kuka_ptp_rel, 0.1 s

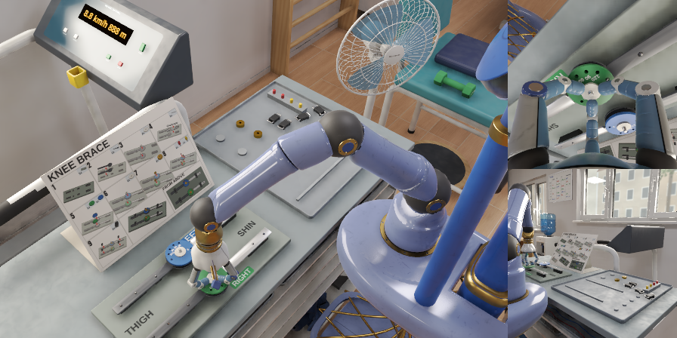R joints -51 42 6 84 -5 54 35, 370 441 53, 0 1 -100, 92 39 1, 23, tips 0 -21 132, 16 8 132, -17 9 132. Torso joints 538. Base. Camera -133 888 1138, 44 -53 -72, -76 -65 1

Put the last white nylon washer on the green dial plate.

GRIP(8.3)
SET_thumb({thumb_x 0.0, thumb_y -2.0, thumb_z 1.6})
SET_middle({middle_x -1.0, middle_y 1.0, middle_z 1.0})
